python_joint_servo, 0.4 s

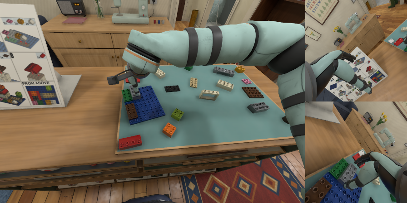R joints 122 48 -85 107 -134 85 -127, 564 1 55, 0 -2 -100, 97 24 0, 61, tips 13 2 105, 18 75 106, 3 77 106. L joints 132 84 -55 96 145 -136 94, 504 278 332, 0 0 -100, -100 0 0, 81, tips 13 10 103, 18 -89 104, 3 -90 105. Torso joints 105. Base. Head -9 32. Camera 252 -12 345, 62 -13 -77, -14 -99 5
right.servo_j([2.132, 0.841, -1.477, 1.865, -2.341, 1.492, -2.224])
right.gripper.move(0.061)
right.move_thumb(0.013, 0.002, 0.105)
right.move_index(0.018, 0.075, 0.106)
right.move_middle(0.003, 0.077, 0.106)
left.servo_j([2.295, 1.468, -0.959, 1.667, 2.535, -2.366, 1.640])
left.gripper.move(0.081)
left.move_thumb(0.013, 0.010, 0.103)
left.move_index(0.018, -0.089, 0.104)
left.move_middle(0.003, -0.090, 0.105)
torso.move(0.105)
base.move(0.000, 0.000, 0.000)
head.move(-0.149, 0.551)

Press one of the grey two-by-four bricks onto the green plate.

right.servo_j([2.087, 0.891, -1.443, 1.878, -2.283, 1.385, -2.339])
right.gripper.move(0.040)
right.move_thumb(0.013, 0.012, 0.105)
right.move_index(0.018, 0.064, 0.106)
right.move_middle(0.003, 0.064, 0.106)
